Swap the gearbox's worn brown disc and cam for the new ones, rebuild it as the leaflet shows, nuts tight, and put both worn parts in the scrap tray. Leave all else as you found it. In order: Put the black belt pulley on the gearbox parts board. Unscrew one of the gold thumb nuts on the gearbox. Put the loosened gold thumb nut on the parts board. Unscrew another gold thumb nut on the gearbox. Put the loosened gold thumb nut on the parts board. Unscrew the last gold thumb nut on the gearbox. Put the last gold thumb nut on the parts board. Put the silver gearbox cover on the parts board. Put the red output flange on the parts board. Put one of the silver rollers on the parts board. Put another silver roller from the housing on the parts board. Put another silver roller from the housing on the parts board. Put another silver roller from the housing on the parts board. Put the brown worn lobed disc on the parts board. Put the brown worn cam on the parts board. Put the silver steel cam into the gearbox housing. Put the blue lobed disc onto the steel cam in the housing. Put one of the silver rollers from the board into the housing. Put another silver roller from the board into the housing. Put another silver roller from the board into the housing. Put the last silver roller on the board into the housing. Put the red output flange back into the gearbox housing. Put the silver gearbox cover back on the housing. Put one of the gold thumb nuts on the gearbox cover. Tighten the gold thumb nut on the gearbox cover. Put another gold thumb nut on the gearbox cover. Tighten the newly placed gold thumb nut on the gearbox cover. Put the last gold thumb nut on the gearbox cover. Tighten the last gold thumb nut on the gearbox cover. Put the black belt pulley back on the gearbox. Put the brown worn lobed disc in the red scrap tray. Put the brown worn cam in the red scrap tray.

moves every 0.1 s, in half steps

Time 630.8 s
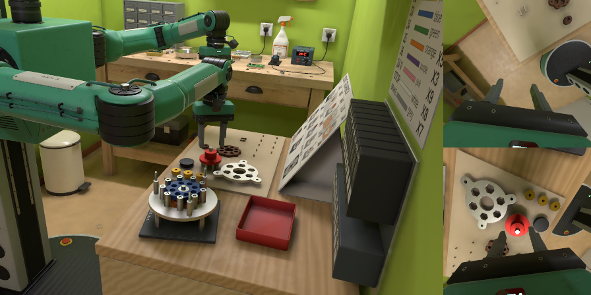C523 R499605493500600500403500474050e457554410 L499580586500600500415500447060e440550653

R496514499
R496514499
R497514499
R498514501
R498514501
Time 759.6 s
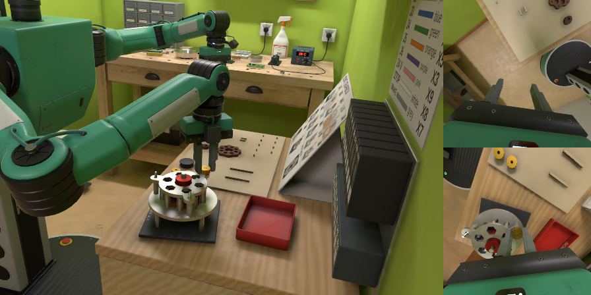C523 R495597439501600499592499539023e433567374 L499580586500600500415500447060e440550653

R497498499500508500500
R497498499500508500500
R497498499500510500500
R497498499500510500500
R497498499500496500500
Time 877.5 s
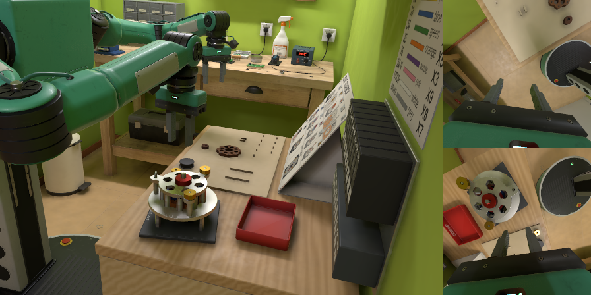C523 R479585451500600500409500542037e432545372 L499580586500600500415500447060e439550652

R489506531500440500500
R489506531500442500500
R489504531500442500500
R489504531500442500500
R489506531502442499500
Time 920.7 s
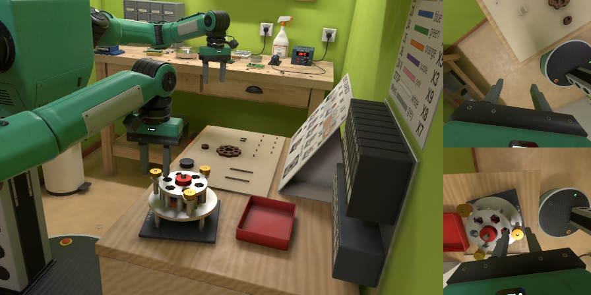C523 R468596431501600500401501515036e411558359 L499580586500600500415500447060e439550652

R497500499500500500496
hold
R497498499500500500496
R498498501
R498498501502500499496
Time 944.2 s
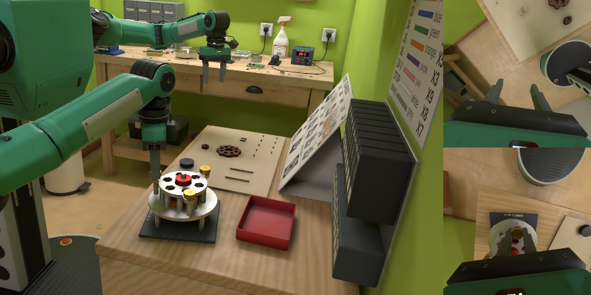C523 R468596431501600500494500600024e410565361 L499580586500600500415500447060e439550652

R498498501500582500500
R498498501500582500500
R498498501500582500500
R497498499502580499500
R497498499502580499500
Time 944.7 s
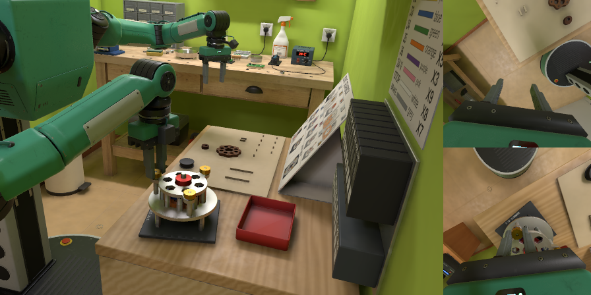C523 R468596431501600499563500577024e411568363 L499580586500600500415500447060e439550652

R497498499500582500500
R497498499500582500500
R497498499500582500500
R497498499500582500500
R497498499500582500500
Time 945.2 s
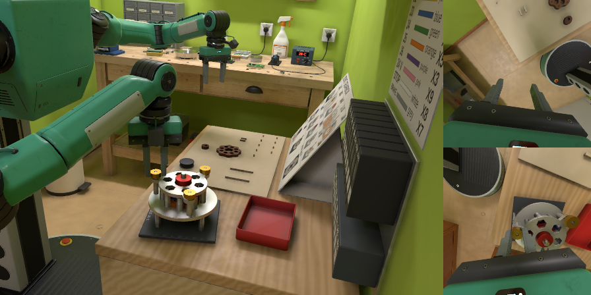C523 R468597431500600499599500513023e411572364 L499580586500600500415500447060e439550652

R497498499500564500500
R497498499500532500500
hold
hold
R497498499500500500515
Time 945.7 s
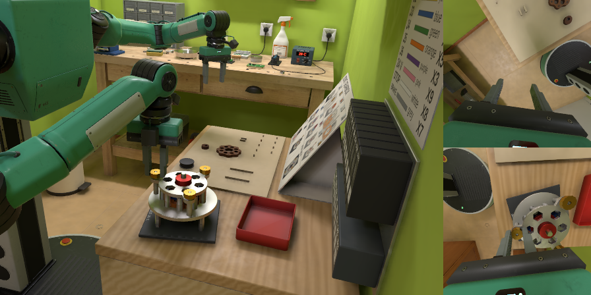C523 R468597431500600499599500484023e411574365 L499580586500600500415500447060e439550652

R497498499500500500513
hold
hold
hold
hold
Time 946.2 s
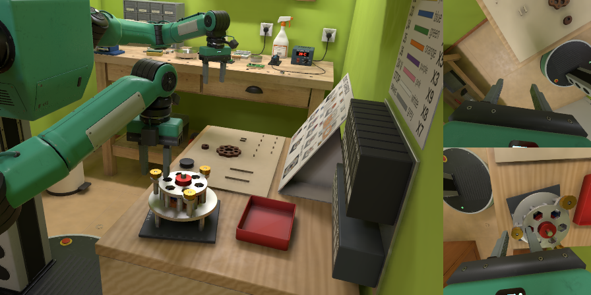C523 R468596431500600499599500484038e411573365 L499580586500600500415500447060e439550652

hold
hold
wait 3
R497500499500486500500
R497500499500462500500
R497498499500444500500
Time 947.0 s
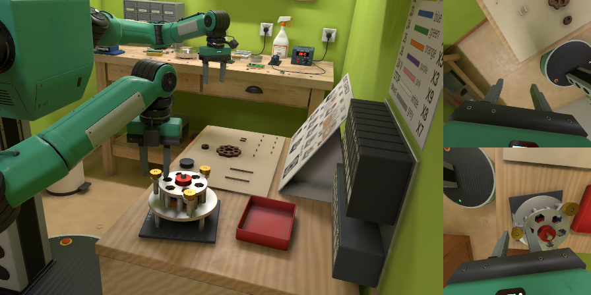C523 R468597431500600499600500502036e411573365 L499580586500600500415500447060e439550652

R497498499500436500500
R500498500500436500500
R500498500499438498500
R499498498499438498500
R497498497500436500500
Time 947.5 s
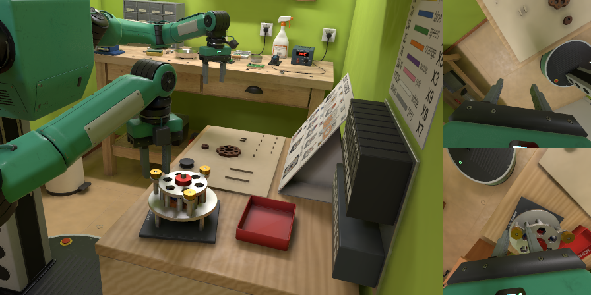C523 R468596431501600498582500557036e411570364 L499580586500600500415500447060e439550652

R497498499500436500500
R498498501502438499500
R498498501500438500500
R497500499500436500500
R497500499500436500500
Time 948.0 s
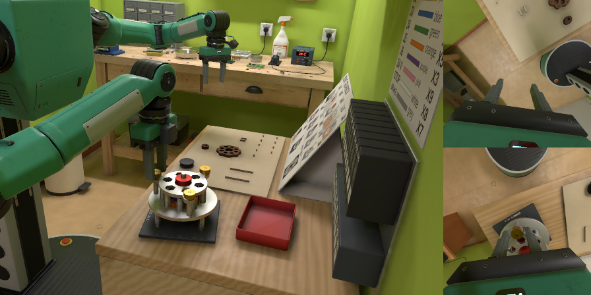C523 R468597431501600500537500593036e411567362 L499580586500600500415500447060e439550652

R497498499500438500500
R497498499500438500500
R497498499500436500500
R497498499500436500500
R498498501500438500500
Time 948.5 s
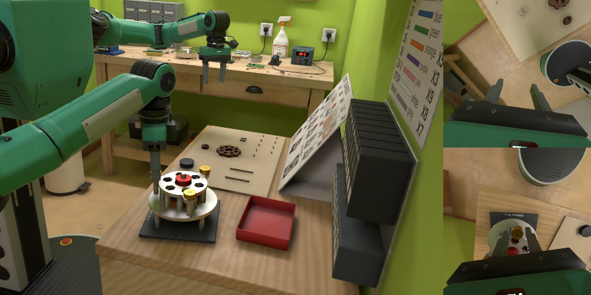C523 R468596431501600500480500598036e411565361 L499580586500600500415500447060e439550652

R498500501502438499500
R497498499502436499500
R497498499500436500500
R497498499499438498500
R498500501500438500500
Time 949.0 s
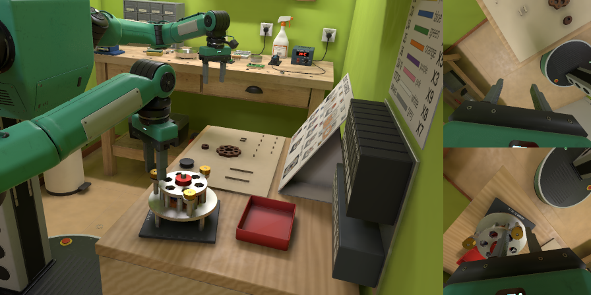C523 R468596431501600501434500575036e410563360 L499580586500600500415500447060e439550652

R497498499500436500500
R498498501500436500500
R497498499500438500500
R497500499500438500500
R497500499500450500500
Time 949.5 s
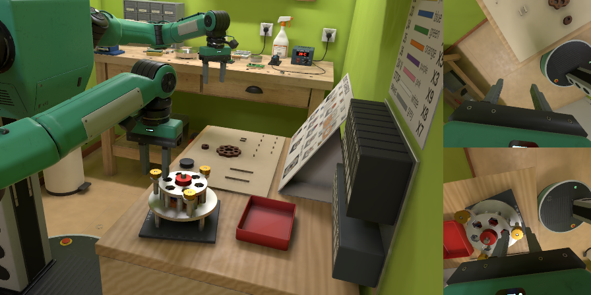C523 R468597431500600501402500522036e410562360 L499580586500600500415500447060e439550652

R498498501
R498498501500494500500
hold
hold
R497498499
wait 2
R497498499500500500496
hold
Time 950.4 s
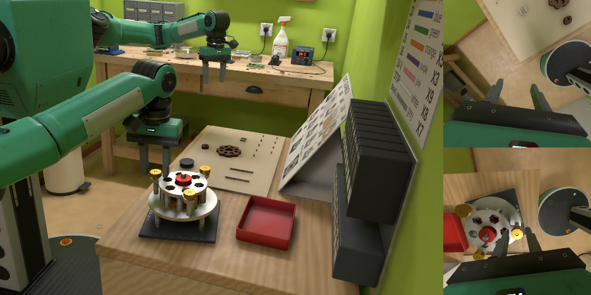C523 R467596432500600501401500515032e411561360 L499580586500600500415500447060e439550652

hold
R497500499499500498496
hold
R498498501502500499496
R498498501
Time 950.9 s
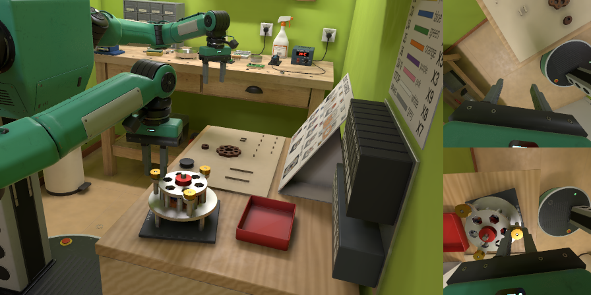C523 R468596432501600502401500516024e410561360 L499580586500600500415500447060e439550652

R497498499500500500496
hold
R497498499500500500496
hold
R497498499500500500505
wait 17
R497498499500518500500
R497500499500550500500
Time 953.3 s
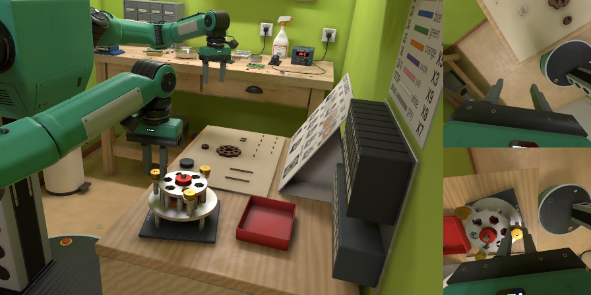C523 R468596432501600501403500525023e410561360 L499580586500600500415500447060e439550652

R497500499500574500500
R497498499500580500500
R497498499500580500500
R497498499500582500500
R497498499500582500500
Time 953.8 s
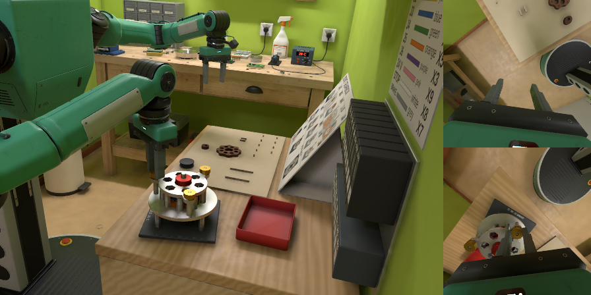C523 R468597432501600501445500584023e410564361 L499580586500600500415500447060e439550652

R497498499500582500500
R497498499500582500500
R497498499502582499500
R497498499502580499500
R497498499500580500500
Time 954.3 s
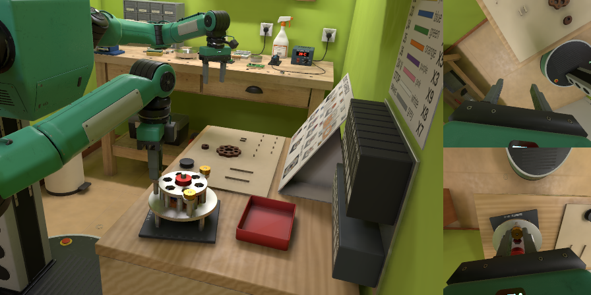C523 R468597431502600500516500599024e411567362 L499580586500600500415500447060e439550652

R497498499500582500500
R497498499502582499500
R497498499502582499500
R497498499500582500500
R497498499500582500500
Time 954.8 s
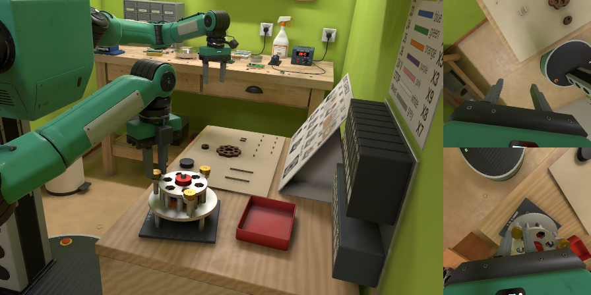C523 R468597431501600499579500561023e411570363 L499580586500600500415500447060e439550652

R497498499502582499500
R497498499502582499500
R497498499500582500500
R497498499500580500500
R497498499500562500500
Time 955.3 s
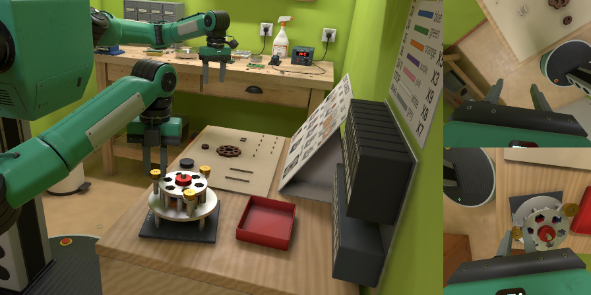C523 R468597431500600499600500498023e411574365 L499580586500600500415500447060e439550652

R497498499500532500500
hold
hold
R497498499500500500514e499510504
hold
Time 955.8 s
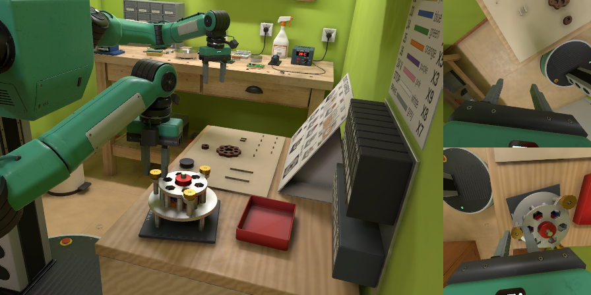C523 R468596431500600499599500484037e411575366 L499580586500600500415500447060e439550652

hold
hold
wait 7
R498500501500500500496
hold
R497498499500500500496
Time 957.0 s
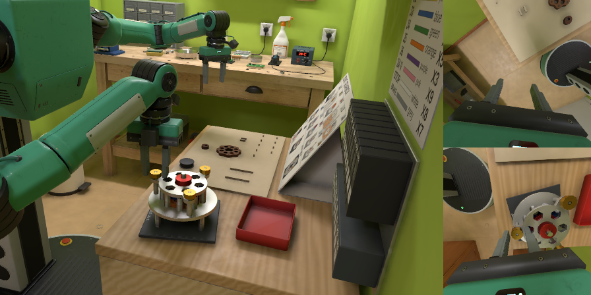C523 R468597431500600498599500484033e411576367 L499580586500600500415500447060e439550652

R497498499
R497498499500500500496
hold
R497498499502500499496
hold
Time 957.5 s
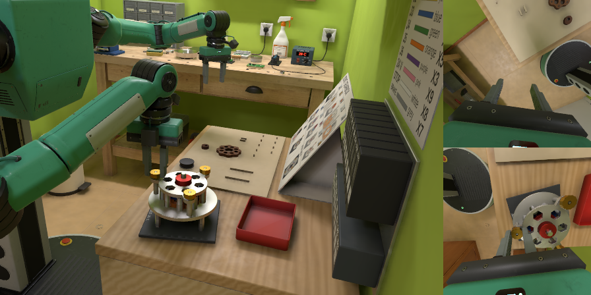C523 R468597431500600499599500484024e411576366 L499580586500600500415500447060e439550652

R497498499500500500496
hold
R497498499500500500496
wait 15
R497498499500500500515
R497498499500500500514
hold
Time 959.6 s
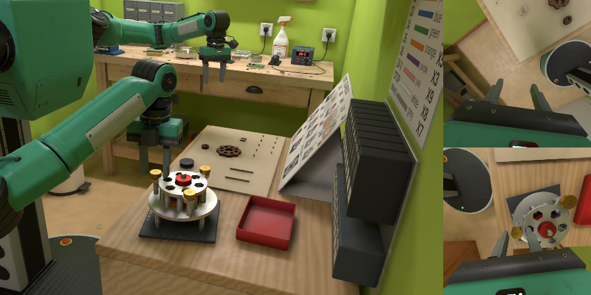C523 R468596431500600499599500484038e411576366 L499580586500600500415500447060e439550652

hold
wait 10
R497500499500486500500
R497500499500462500500
R497498499500444500500
R498498501500438500500
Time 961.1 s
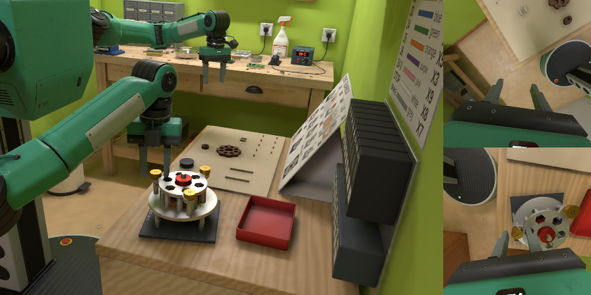C523 R468597431500600499600500508038e411574366 L499580586500600500415500447060e439550652

R498498501500436500500
R497498499500436500500
R497498499501436502500
R498498501501438502500
R500498500500438500500
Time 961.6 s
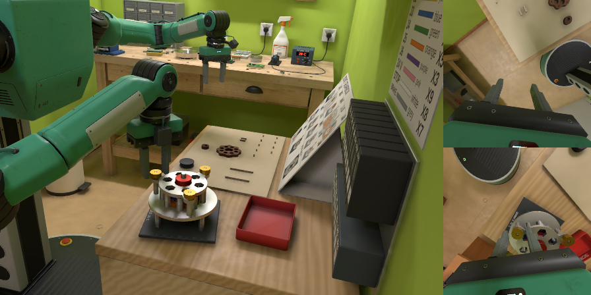C523 R468597431499600499579501562038e412571364 L499580586500600500415500447060e439550652

R499498498500436500500
R497498499500436500500
R497500499500438500500
R497500499500438500500
R497498499500436500500
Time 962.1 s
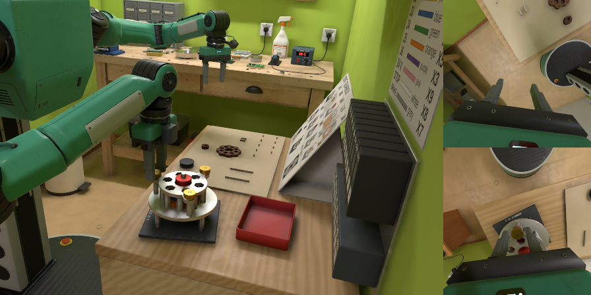C523 R468597431500600498532502595038e411569363 L499580586500600500415500447060e439550652

R497498499501436502500
R497498499501438502500
R497498499500438500500
R497498499500436500500
R497500499500436500500
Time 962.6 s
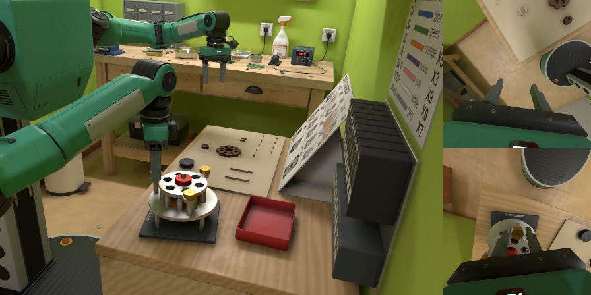C523 R468596431500600498474502597038e411566362 L499580586500600500415500447060e439550652

R498500501500438500500
R498498501500438500500
R497498499501436502500
R497498499501436502500
R499498498500438500500
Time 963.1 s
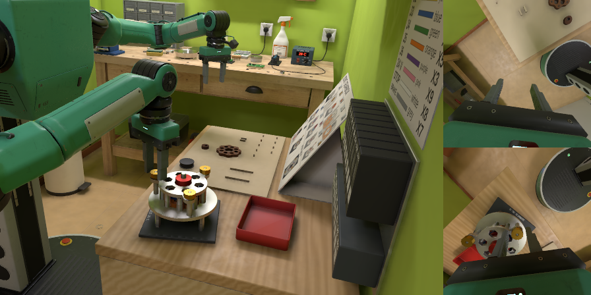C523 R468597431500600498425501566038e411564361 L499580586500600500415500447060e439550652

R499498498500438500500
R497500499500438500500
R497500499500436500500
R497498499500450500500
R498498501501476502500
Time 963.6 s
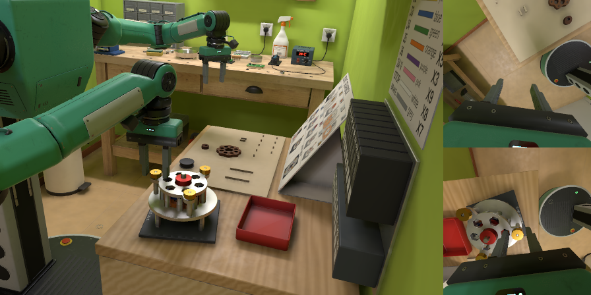C523 R468597431501600498402501518038e411562360 L499580586500600500415500447060e439550652

hold
R498498501500500500500
hold
hold
hold
hold
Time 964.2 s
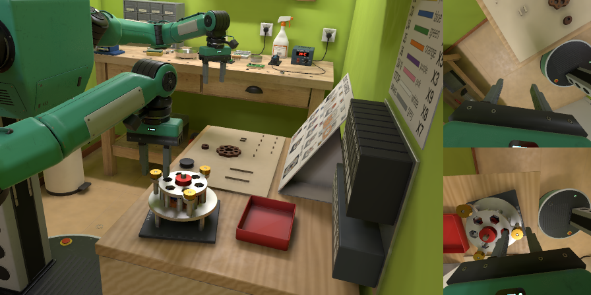C523 R468597431500600498401500516038e412562361 L499580586500600500415500447060e439550652

R497500499500500500496
hold
R497498499500500500496
hold
R497498499500500500496
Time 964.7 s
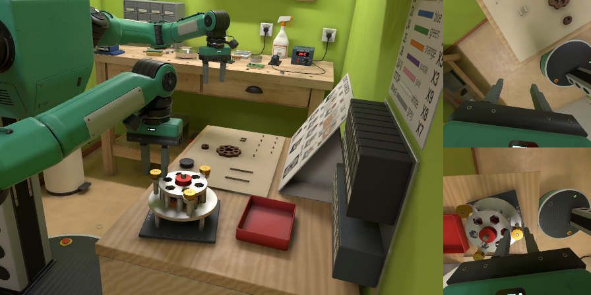C523 R468597431500600498401500516026e411562361 L499580586500600500415500447060e439550652

hold
R497500499500500500496
hold
R498498501500500500496
hold
R498498501500500500496
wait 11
R497498499
hold
hold
hold
hold
hold
hold
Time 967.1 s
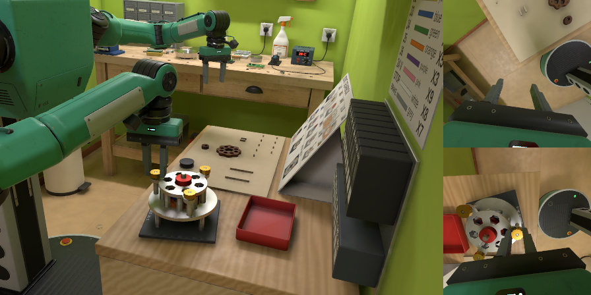C523 R468597431500600498401500516024e412562361 L499580586500600500415500447060e439550652

R497498499499508498500
R497498499501520497500
R497498499501528497500
R497498499500530500500
R497498499500532500500
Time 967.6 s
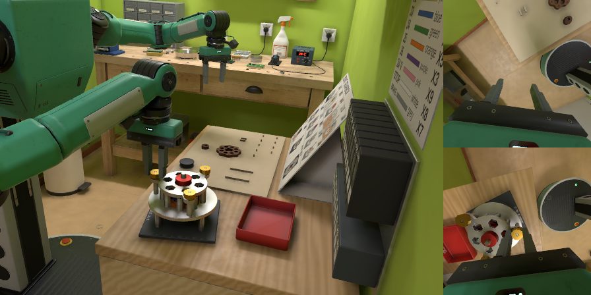C523 R468597431500600499406501535024e411562361 L499580586500600500415500447060e439550652

R497498499500532500500
R497498499499532498500
R497498499499532498500
R497498499499532498500
R497500499500532500500
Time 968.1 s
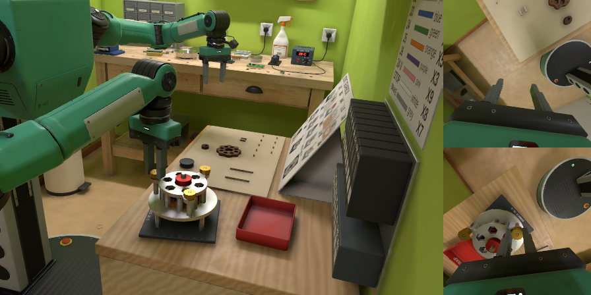C523 R467597431500600499421501561024e411564361 L499580586500600500415500447060e439550652

R497500499499530498500
R497500499499530498500
R497498499500532500500
R497498499500532500500
R497498499500532500500
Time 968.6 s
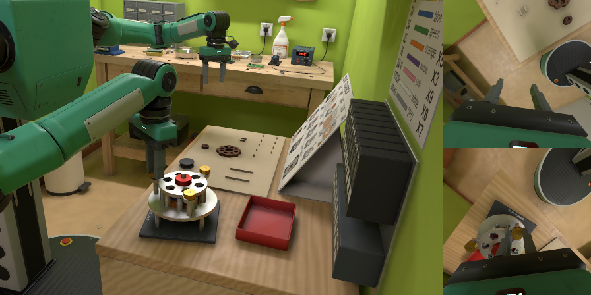C523 R467597431500600498442501581024e411565362 L499580586500600500415500447060e439550652

R497500499499532498500
R497500499499532498500
R497498499500530500500
R499498498500524500500
hold
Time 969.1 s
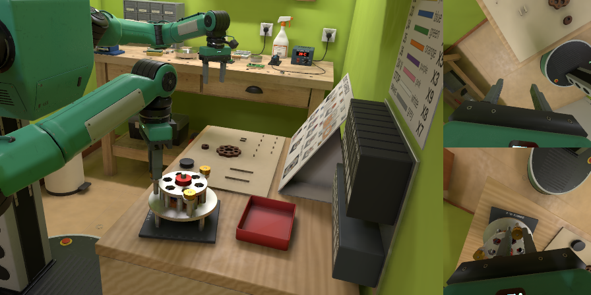C523 R467597431500600498464501593024e411566362 L499580586500600500415500447060e439550652

hold
hold
R499498498499516498500
R498500501499546498500
R498500501499568498500
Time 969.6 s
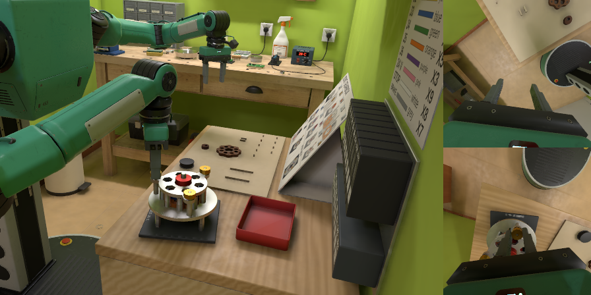C523 R467597431500600498485502599024e411567362 L499580586500600500415500447060e439550652

R498500501499576498500
R497498499499576498500
R497498499499576498500
R497498499499576498500
R497498499499576498500
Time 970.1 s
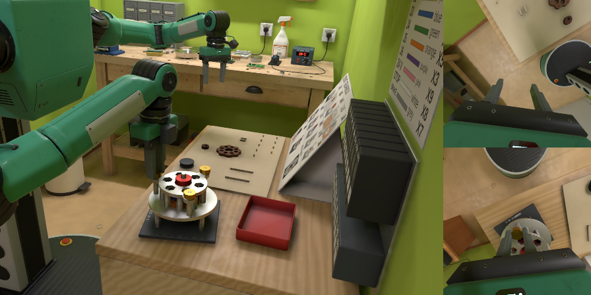C523 R467597432500600498552502585024e412570364 L499580586500600500415500447060e439550652

R499498498499576498500
R499498498499576498500
R499498498499578498500
R499498498499578498500
R498498501501576497500
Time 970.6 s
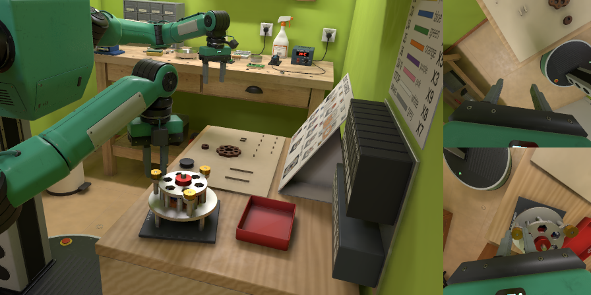C523 R468597432499600499595501532024e412573365 L499580586500600500415500447060e439550652

R498498501501576497500
R498498501499578498500
R497498499499562498500
hold
R497498499500508500500
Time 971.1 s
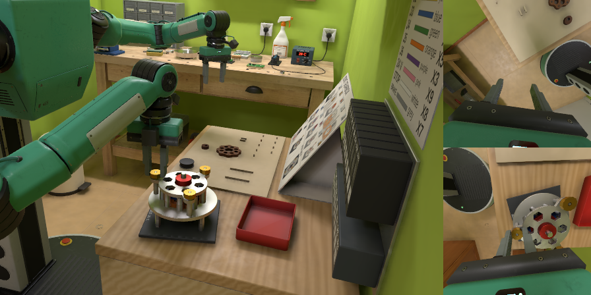C523 R468597432500600499599500485024e411576367 L499580586500600500415500447060e439550652

hold
R497498499500502500500
R497498499500500500515
R497498499500500500514
hold
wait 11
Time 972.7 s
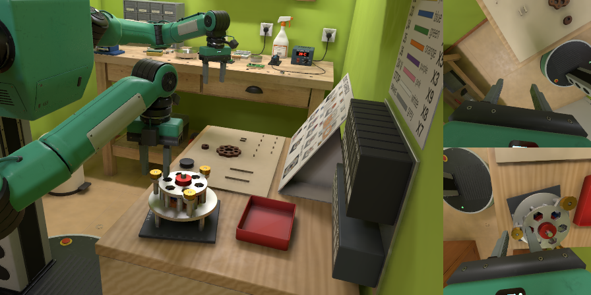C523 R468597432500600499599500485038e411576367 L499580586500600500415500447060e439550652

R497500499500488500500
R497500499500468500500
R497498499500452500500
R497498499500448500500
R497498499500448500500
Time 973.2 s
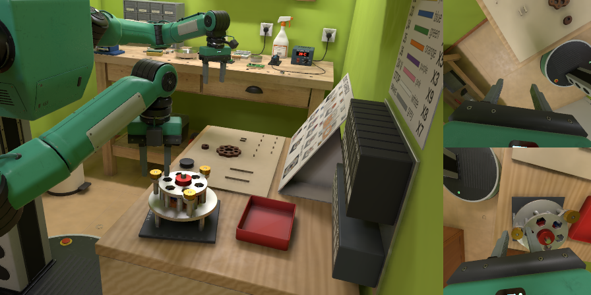C523 R468597432500600499599500515038e411574366 L499580586500600500415500447060e439550652

R499498498500448500500
R499498498500446500500
R497500499501446502500
R496500499501448502500
R497498499500460500500
